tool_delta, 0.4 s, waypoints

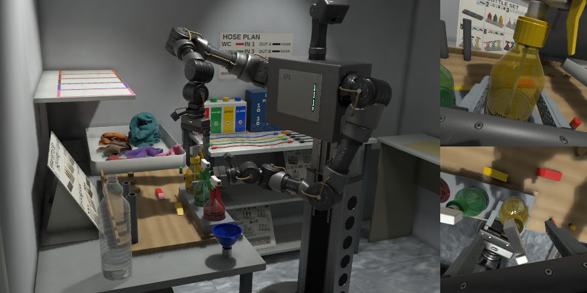R -81 467 1530, 0 100 0, -72 0 69, 98. L -82 591 1530, -99 14 -7, -7 0 100, 71. Base. Camera 695, 1 29 96, 100 -2 0

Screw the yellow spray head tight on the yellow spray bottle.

R500501500500500486460 L501500500501500500496 B499500500
